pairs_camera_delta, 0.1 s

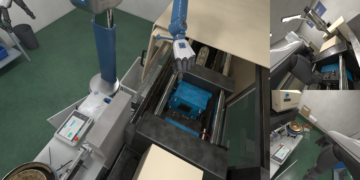R -671 -397 826, -10 54 83, -46 72 -52, 136, tips 21 -15 175, 30 148 177, 6 149 178, -18 150 173, -40 147 146. L 250 -87 821, 8 87 49, -3 -49 87, 45, tips 22 -20 176, 22 -112 178, 9 -62 106, -14 -57 94, -31 -55 85. Camera 1545, 10 -55 -83

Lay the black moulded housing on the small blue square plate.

R: position x=+0 y=+0 z=+0 rotation rx=-0.1 ry=+0.0 rz=+0.1 | L: position x=+21 y=+20 z=+29 rotation rx=-1.0 ry=-12.1 rz=-1.2 thumb thumb_x=+0 thumb_y=+0 thumb_z=+0 index index_x=+0 index_y=+0 index_z=+0 middle middle_x=+0 middle_y=+0 middle_z=+0 ring ring_x=+0 ring_y=-1 ring_z=+0 little little_x=+1 little_y=+0 little_z=+0
